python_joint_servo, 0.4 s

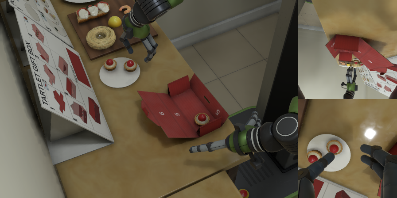R joints -8 -14 98 -38 -69 -107, 399 -236 89, 0 1 -100, -57 82 1, 50, tips 0 -34 145, 12 33 147, -12 33 146. L joints 29 -22 93 61 -63 144, 327 163 90, -2 -72 -70, 100 1 -4, 126, tips 0 103 127, 12 -102 129, -12 -101 129. Torso joints 816. Base. Camera 723 640 1014, -23 -58 -78, -90 44 -7
right.servo_j([-0.144, -0.247, 1.716, -0.655, -1.197, -1.871])
right.gripper.move(0.050)
right.move_thumb(0.000, -0.034, 0.145)
right.move_index(0.012, 0.033, 0.147)
right.move_middle(-0.012, 0.033, 0.146)
left.servo_j([0.514, -0.382, 1.621, 1.062, -1.107, 2.509])
left.gripper.move(0.126)
left.move_thumb(0.000, 0.103, 0.127)
left.move_index(0.012, -0.102, 0.129)
left.move_middle(-0.012, -0.101, 0.129)
torso.move(0.816)
base.move(0.000, 0.000, 0.000)

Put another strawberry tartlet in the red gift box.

right.servo_j([-0.075, -0.142, 1.612, -0.689, -1.304, -1.736])
right.move_thumb(0.000, -0.033, 0.145)
right.move_middle(-0.012, 0.033, 0.147)
left.servo_j([0.515, -0.384, 1.622, 1.062, -1.107, 2.508])
left.move_index(0.012, -0.102, 0.128)
left.move_middle(-0.012, -0.102, 0.128)
